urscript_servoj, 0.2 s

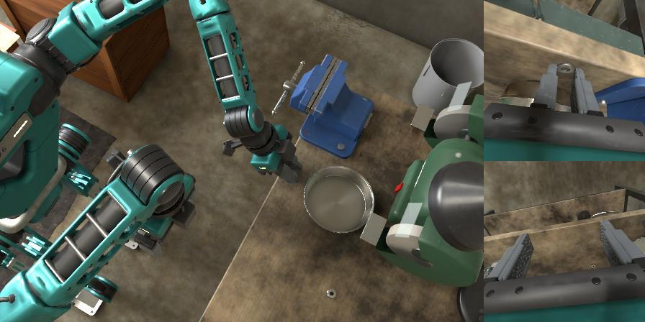R joints 112 4 -75 69 -74 112 -108, 433 25 243, 0 0 -100, 0 100 0, 94. L joints -52 137 31 106 -111 41 -99, 557 296 18, 57 10 -82, -18 98 0, 23. Torso joints 129. Camera 621 -129 1025, -16 36 -92, 88 47 3
servoj([1.9563, 0.0634, -1.3141, 1.2086, -1.2880, 1.9536, -1.8888]) # right
rq_move(0) # right
servoj([-0.9012, 2.3937, 0.5433, 1.8427, -1.9319, 0.7163, -1.7272]) # left
rq_move(193) # left
set_torso([0.129])

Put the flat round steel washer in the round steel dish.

servoj([1.9562, 0.0630, -1.3143, 1.2074, -1.2882, 1.9537, -1.8896]) # right
servoj([-0.9040, 2.3941, 0.5432, 1.8404, -1.9322, 0.7146, -1.7271]) # left
rq_move(254) # left
